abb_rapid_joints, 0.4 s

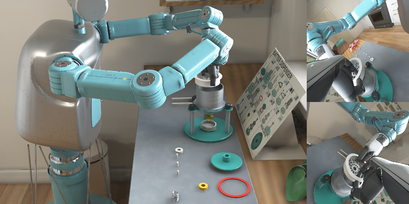R joints 102 27 -67 69 106 -82 -40, 597 -102 224, 0 1 -100, 12 99 1, 2, tips 17 34 106, 19 58 108, 6 45 65. L joints 106 10 -73 59 111 -82 -46, 573 -15 225, -1 0 -100, 12 99 0, 2, tips 18 -34 106, 18 -57 108, 6 -45 64. Torso joints 200. Base. Camera 448 -1522 865, -4 89 -45, 100 3 -3
T_ROB_R: MoveAbsJ [102.3,27.3,-67.2,69.0,106.0,-82.4,-40.1], vmax, fine, tool0;
T_ROB_R: g_MoveTo 2.4;
T_ROB_R: Set_thumb [17.4,33.8,106.1];
T_ROB_R: Set_index [18.7,57.6,108.2];
T_ROB_R: Set_middle [6.4,44.9,64.6];
T_ROB_L: MoveAbsJ [106.3,10.4,-72.8,59.1,110.7,-81.6,-46.3], vmax, fine, tool0;
T_ROB_L: g_MoveTo 1.9;
T_ROB_L: Set_thumb [17.9,-34.2,105.7];
T_ROB_L: Set_index [18.4,-57.5,108.2];
T_ROB_L: Set_middle [6.5,-44.8,64.5];
Set_torso [200.3];
Set_base [0.0,0.0,0.0];

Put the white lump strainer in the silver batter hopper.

T_ROB_R: MoveAbsJ [102.1,27.3,-67.4,67.4,105.8,-82.6,-41.8], vmax, fine, tool0;
T_ROB_R: g_MoveTo 0.0;
T_ROB_R: Set_thumb [18.1,34.6,105.6];
T_ROB_R: Set_index [19.2,54.2,106.5];
T_ROB_R: Set_middle [6.4,44.9,64.5];
T_ROB_L: MoveAbsJ [106.0,8.5,-72.9,56.1,110.1,-81.2,-48.0], vmax, fine, tool0;
T_ROB_L: g_MoveTo 0.0;
T_ROB_L: Set_thumb [16.9,-34.7,105.7];
T_ROB_L: Set_index [19.3,-52.9,105.8];
T_ROB_L: Set_middle [6.5,-44.8,64.4];
Set_base [0.1,0.0,0.0];
